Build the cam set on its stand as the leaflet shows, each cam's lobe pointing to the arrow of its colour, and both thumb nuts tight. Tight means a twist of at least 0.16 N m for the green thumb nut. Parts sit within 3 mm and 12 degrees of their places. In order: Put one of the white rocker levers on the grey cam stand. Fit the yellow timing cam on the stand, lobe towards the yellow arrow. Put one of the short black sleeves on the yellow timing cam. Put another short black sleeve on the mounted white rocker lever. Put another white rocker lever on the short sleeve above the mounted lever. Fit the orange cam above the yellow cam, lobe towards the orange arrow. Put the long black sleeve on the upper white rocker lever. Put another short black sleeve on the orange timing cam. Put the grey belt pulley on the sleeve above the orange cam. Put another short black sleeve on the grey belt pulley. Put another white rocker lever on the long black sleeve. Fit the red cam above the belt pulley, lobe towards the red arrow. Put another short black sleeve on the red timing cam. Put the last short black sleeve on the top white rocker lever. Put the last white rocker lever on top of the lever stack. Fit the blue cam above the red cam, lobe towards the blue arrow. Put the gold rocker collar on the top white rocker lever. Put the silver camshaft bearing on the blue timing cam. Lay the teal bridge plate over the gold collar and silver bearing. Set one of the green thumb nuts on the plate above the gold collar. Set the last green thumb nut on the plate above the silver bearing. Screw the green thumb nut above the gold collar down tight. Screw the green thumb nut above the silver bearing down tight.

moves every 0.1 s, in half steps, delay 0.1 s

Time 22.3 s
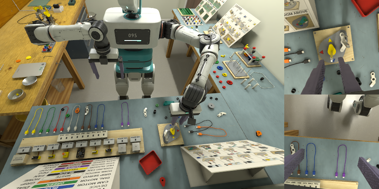C554 R456631382500600500600500503128e383576395 L549656326500600500400500491032e581582393

L528526577500506500500e570490548
L533536596500506500500
L534540605501506501500
L536542607501508501500
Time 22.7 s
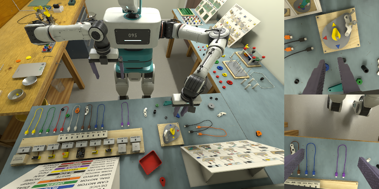C554 R456631382500600500600500504128e383576395 L554660342501600499400501495029e595580404

L537542608503508500500
L536542610503508500500e559516577
L535540608503508500500
L534540605503508500500
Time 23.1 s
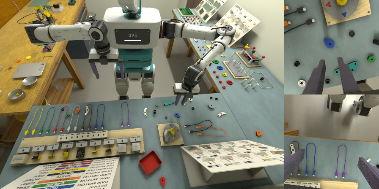C554 R456631382500600500600500504128e383576395 L562670366500600499400500501029e611584421

L531548591503506500500
L522558569503504500500e525544552
L513556541
L506544517500502500500
